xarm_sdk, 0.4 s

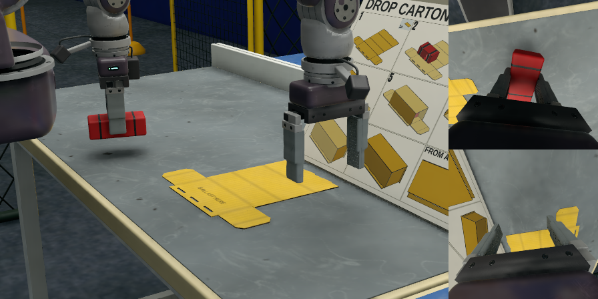R 508 -150 66, 0 0 -100, -100 -1 0, 94. L 346 259 58, 0 0 -100, 29 96 0, 49. Base. Camera -74 -965 416, 44 84 -31, 88 -47 -3
right.set_servo_cartesian([508.2, -149.8, 65.8, 179.9, 0.2, -89.2])
right.set_gripper_position(850)
left.set_servo_cartesian([346.3, 258.7, 58.1, 179.8, -0.1, 163.2])
left.set_gripper_position(447)
base.move(0.0, 0.0, 0.0)

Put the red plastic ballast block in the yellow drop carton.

right.set_servo_cartesian([508.0, -150.0, 65.8, 179.9, 0.3, -89.2])
left.set_servo_cartesian([360.5, 192.8, 64.0, 179.8, 0.1, 148.4])
left.set_gripper_position(357)
